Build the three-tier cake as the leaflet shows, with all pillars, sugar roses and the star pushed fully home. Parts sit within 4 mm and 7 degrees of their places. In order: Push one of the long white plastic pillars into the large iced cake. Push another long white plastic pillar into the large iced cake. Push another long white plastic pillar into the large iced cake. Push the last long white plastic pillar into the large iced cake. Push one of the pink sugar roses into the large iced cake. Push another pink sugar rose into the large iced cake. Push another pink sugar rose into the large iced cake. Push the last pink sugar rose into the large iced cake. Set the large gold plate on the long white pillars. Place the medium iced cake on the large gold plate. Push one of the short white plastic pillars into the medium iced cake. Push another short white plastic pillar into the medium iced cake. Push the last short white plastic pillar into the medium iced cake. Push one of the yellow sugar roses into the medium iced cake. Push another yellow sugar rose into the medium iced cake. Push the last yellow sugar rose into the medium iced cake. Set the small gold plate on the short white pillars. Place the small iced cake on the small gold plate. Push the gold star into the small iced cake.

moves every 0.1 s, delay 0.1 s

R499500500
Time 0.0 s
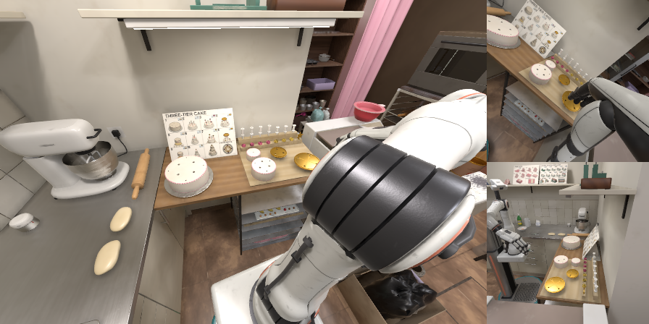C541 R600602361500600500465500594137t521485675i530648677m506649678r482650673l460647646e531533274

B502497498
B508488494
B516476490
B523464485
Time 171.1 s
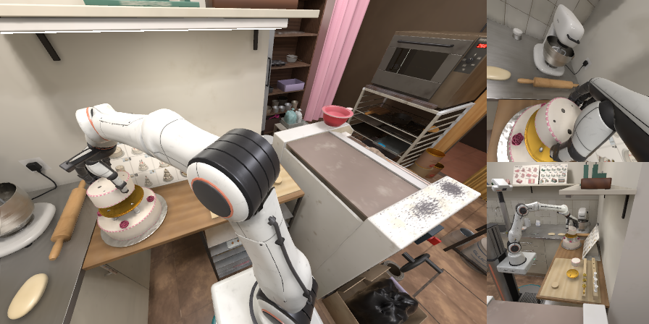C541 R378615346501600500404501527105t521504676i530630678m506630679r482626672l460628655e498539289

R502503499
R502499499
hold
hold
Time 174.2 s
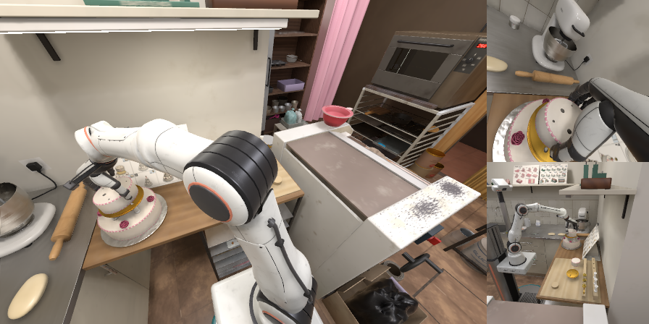C541 R377623346502600507404500529105t521504676i530630678m506630678r482626672l460628655e497539287

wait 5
R502499500t501507501i499496501m500497500
Rt500503500i500498500m500499500
R502498499t500499500i500501500m500501500
Rm500501500r500502500l500501500
Rt500498500i500502500m500502500r500503500l500502499
Rt500498500i500502500m500502500r500503500l500503499
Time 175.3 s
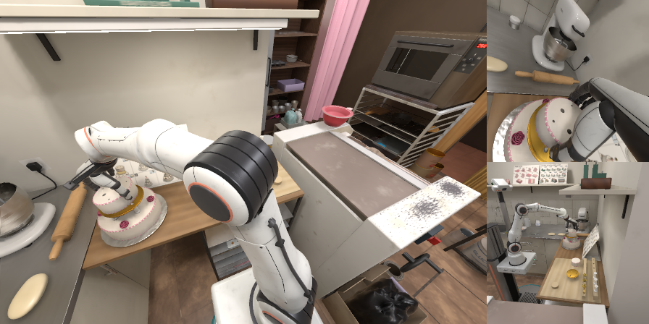C541 R377623346502600507404500529109t522502676i530632678m506632678r482627672l461628655e497539287

Rt500494500i500505500m500505500r500506500l499507497
R502499500t500490500i500509500m500510500r500513500l499514494
Rt500489500i500508500m500514499r500513500l500514494
Rt500485497i500514497m500516497r500518498l500514493
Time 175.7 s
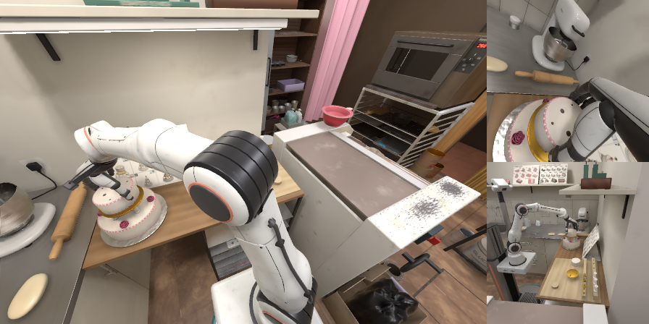C541 R377623346502600507404500529126t521493676i530641678m506640679r482638673l461635652e497539287

Rt500485494i500515494m500516494r500518496l500513492
Rm500509496r500513496l500509495
Rl499509495
hold
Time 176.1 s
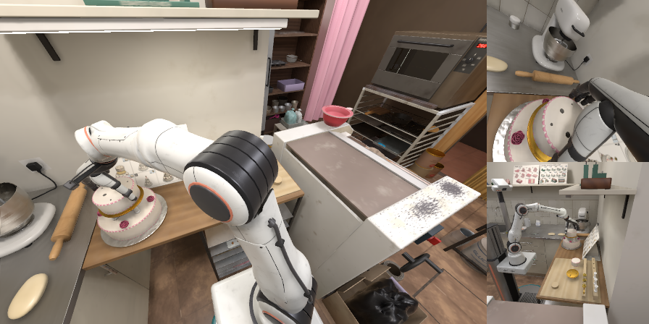C541 R377623346502600507404500529137t522477671i530656672m506657673r482657669l461651643e497539287

hold
hold
hold
R501494499
R501486500499500501500
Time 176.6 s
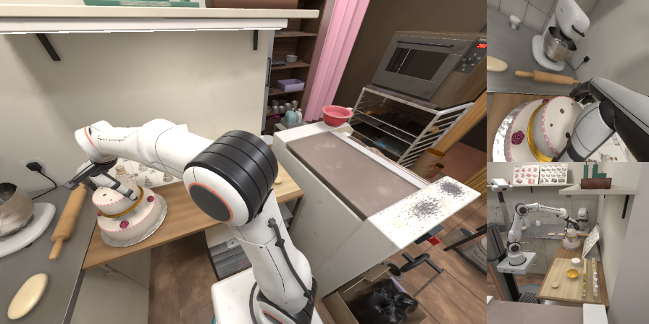C541 R377622346502600507404500529137t521476671i530657672m506657673r482658668l460653642e498539287

R501476501497500501500
R501470501497500501500
R501470500497500501500
R501473499497500501500
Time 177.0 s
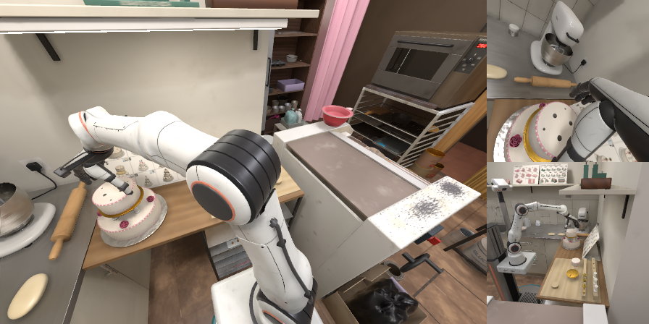C541 R377611346501600503404500529137t521476670i530657672m506657673r482658668l460653642e499539287

R501481499
R501488500498500500500
R501494500
hold
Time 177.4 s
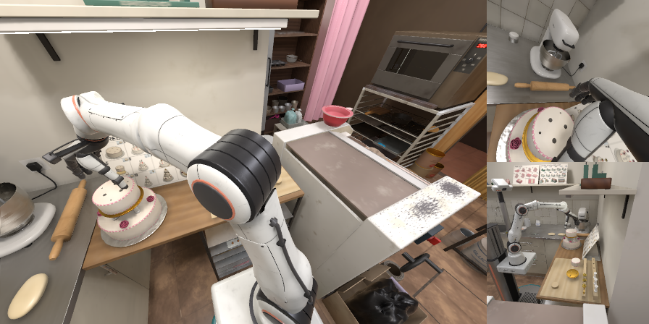C541 R376605346501600500404501529137t521476670i530657672m506657673r482658668l460653642e498539288

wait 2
Rt500501501i500499501r500499500
Rt500503502i502496503m501498501r500475503l500496503
Rt500506504i503494504m502495503r501428488l503455510
Rt500507504i503493504m503493504r503406446l509411486
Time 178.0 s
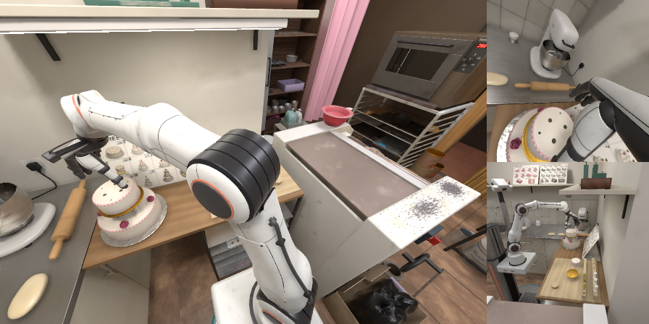C541 R376605346501600500404501529137t521478673i532654675m507655675r482622670l461638650e498539288

Rr503436431l509414446
Rr502477445l505456436
Rl501493460
Rr501499493l500501487
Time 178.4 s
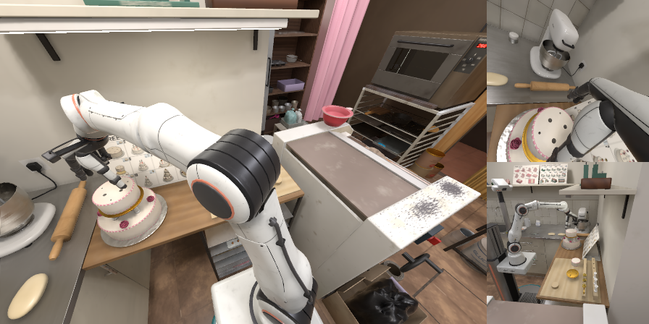C541 R376605346500600500404501529137t521484675i533649677m509650677r485557597l469554589e498539288

R502499500t500507502i500498501m500497501r501500497l501501496
R507499504t500513501i500492501m500491500
R513500510t500516501i500488501m500487500
R521501520500502500500t500511500i500488500m500488500
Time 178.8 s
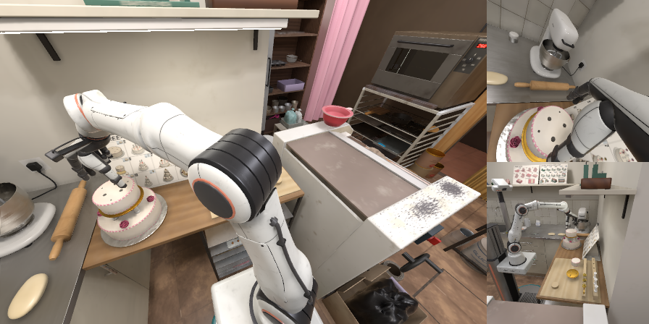C541 R379605348500600500404500529122t522497677i533640678m509641678r486557594l470555585e499539288

R527503528500504500500t500510500i500489500m500488500
R534502532500506500500t500513500i500489500m500488500
R540501535500508500500t500513500i500489500m500488500
R542500535500509500500t500511500i500489500m500488500
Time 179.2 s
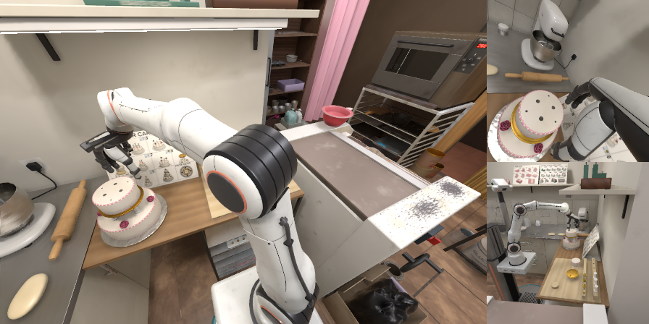C541 R393607362500600500407500538092t522512677i533625678m509625678r486557594l470555585e505537289

R543502536501509499500t500510500i500489500m500488500
R543501537501509499500t500509500i500489500m500488500
R542500538500509499500t500509500i500488500m500488500
R541501539500509499500t500509500i500488500m500488500
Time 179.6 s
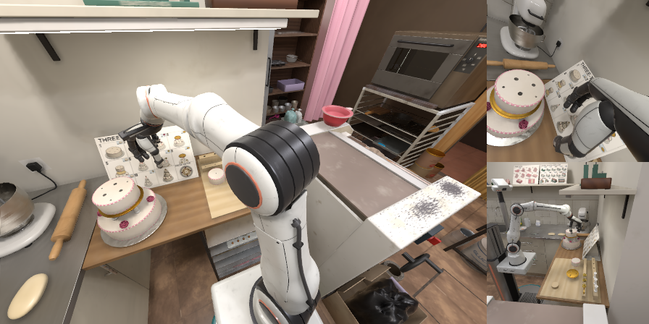C541 R410608378500600500413500550065t522524677i533610678m509609678r486557594l470555585e510536289

R540504539501509499500t500509500i500489500m500490500
R539505536501508499500t500507500i500494500m500495500
R539504534501508499500t500503500i500497500m500497500
R540503535501509499500i500498500
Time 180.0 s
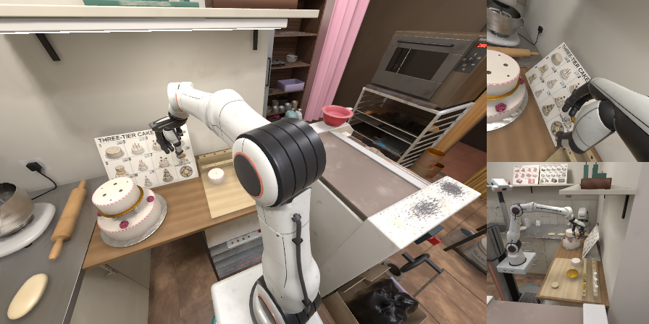C541 R427610395500600499420500561046t522533677i533600678m508600678r486557594l470555585e513536293

R541504536501509500500t500507498i500495499m500495499r500500497l500500498
R542504538501509500500t500501500i500499500m501500500r499500500l501500500
R542504539500509499500i500501500r500500501
R541505538500509499500l500500501
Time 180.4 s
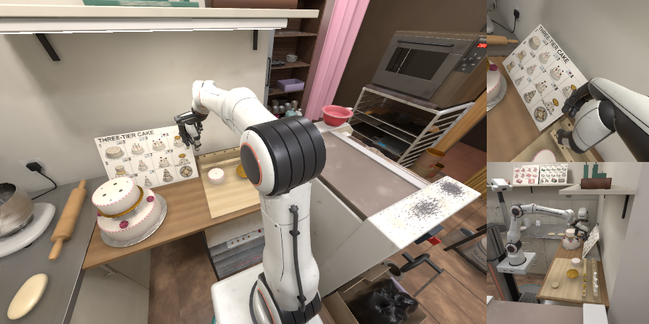C541 R445612412500600499430500571042t522535677i533597678m509598678r486557594l470555585e514538299

R540507537501509499500m500501500
R540507537501509499500
R541508537501509499500
R540508535501509500500
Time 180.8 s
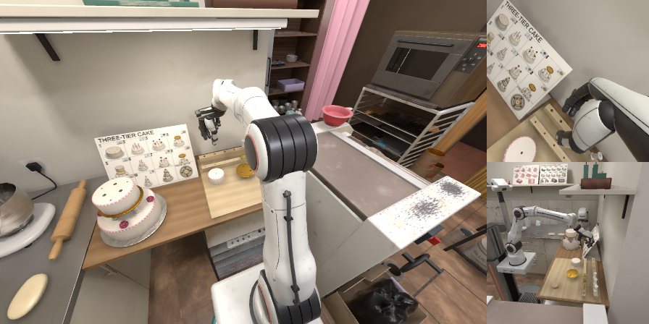C541 R462615428500600499440501580044t521534677i533598678m509599678r486557594l469555585e516541307

R540508534501509500500
R540509534501509499500
R541512536501509499500
R539514537502509500500
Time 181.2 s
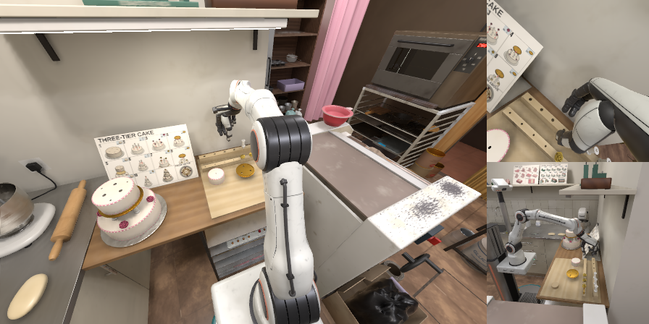C541 R480620444500600498451501587044t522534677i533598678m509599678r486557594l469555585e519546317

R538517539502509500500
R534519535501508499500
R531521531501507499500
R523520522502505500500
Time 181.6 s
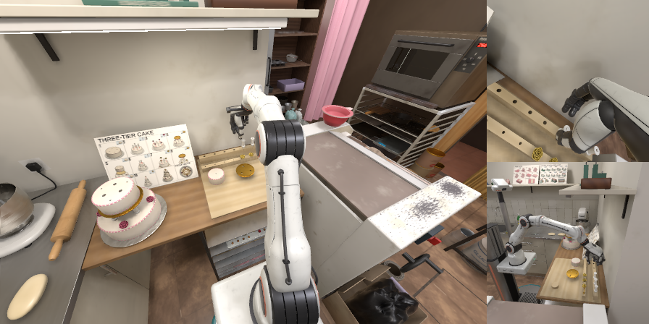C541 R495628460500600498462501592044t522534677i533598678m509599678r486557594l469555585e522555329

R516519515
R508514508501501499500
R504510503
R501504500
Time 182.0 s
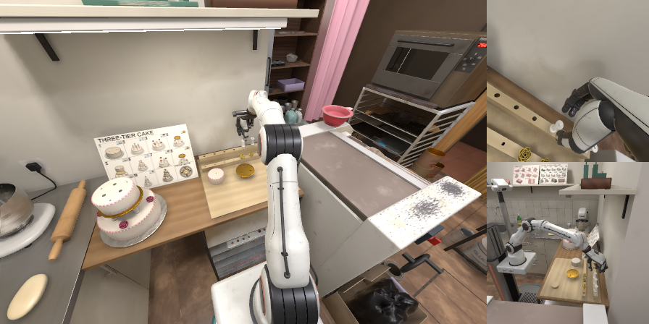C541 R500636465500600499464501593044t522534677i533598678m509599678r486557594l469555585e523559334

hold
R500499499501500500500
hold
hold
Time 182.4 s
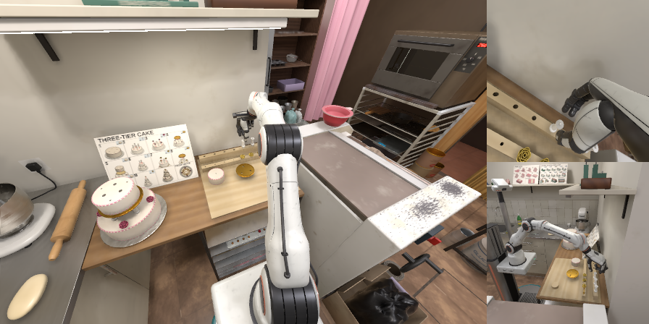C541 R500636465500600500464500593044t522534677i533598678m509599678r486557594l469555585e523559333

hold
hold
R499499499
R499499498
R499499498
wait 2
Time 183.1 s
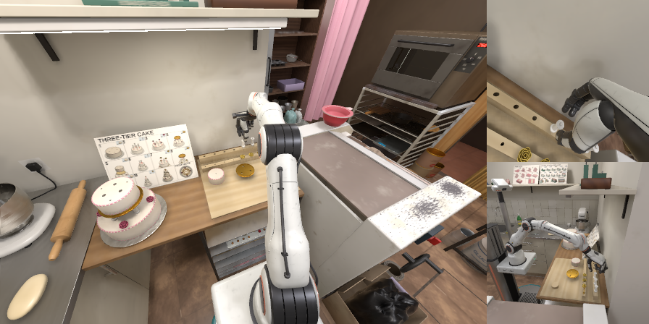C541 R500636465500600500464500593044t522534677i533598678m509599678r486557594l469555585e523559333

R500506499
R500513499
R499521499
R498523499
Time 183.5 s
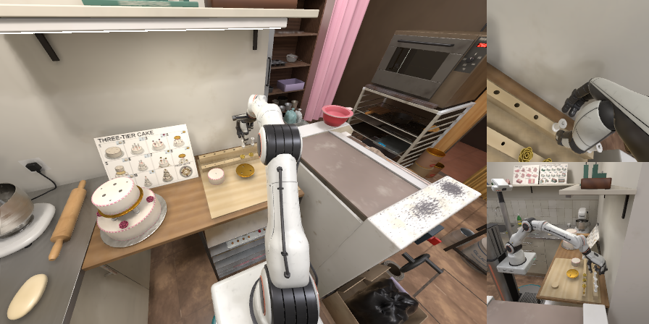C541 R499642465500600499464501593044t522534677i533598678m509599678r486557594l469555585e523560334

R499519499
R501512499
R501505499
hold
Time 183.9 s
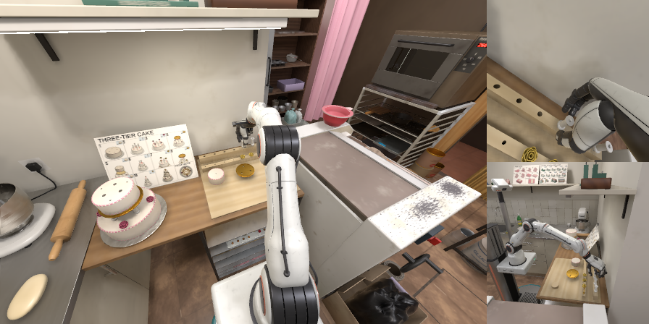C541 R499648465500600499464501593044t522534677i533598678m509599678r486557594l469555585e523561335

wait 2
Rt500506500i500495500m500495500
R501498499
Rt500506500i500495500m500495500
Rt500505500i500495500m500495500
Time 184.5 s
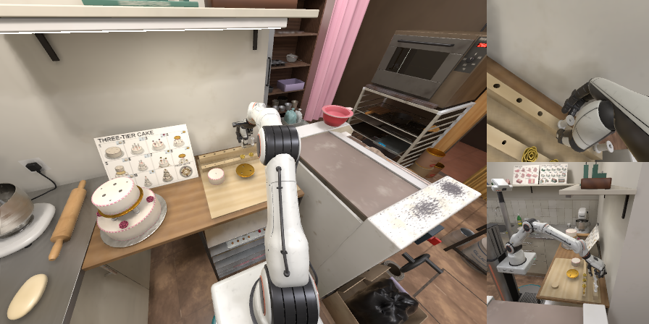C541 R499648465500600500464500593034t522539677i533594678m509595678r486557594l469555585e523561335

Rt500505500i500495500m500495500
Rt500504500i500495500m500495500
Rt499505500i500495500m500495500
Rt499505500i500495500m500495500
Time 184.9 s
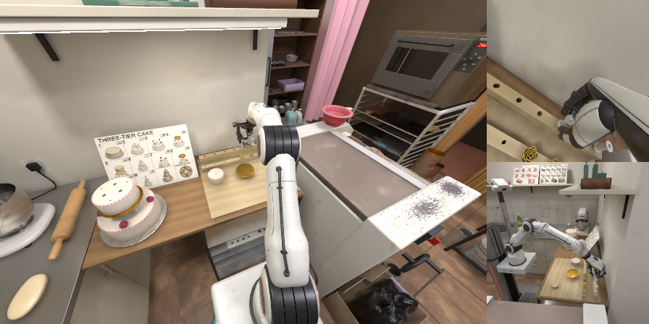C541 R499648465500600500464500593023t522545677i533588678m509589678r486557594l469555585e523561335

Rt500505500i500494500m500495500
Rt500505500i500494500m500495500
Rt500502500i500494500m500495500
Rt500500499i500494500m500495500
